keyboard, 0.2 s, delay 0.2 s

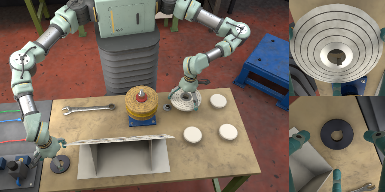R -384 1054 442, 0 100 0, -57 0 82, 106, tips 0 -61 147, 53 30 147, -53 30 147. L 218 1056 775, 0 100 -1, 52 0 -85, 142, tips 0 85 144, 75 -42 144, -72 -41 145. Base. Camera 1936, 0 80 59, 100 0 0

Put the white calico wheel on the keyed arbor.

L> a26 r39 s7 e16 x4
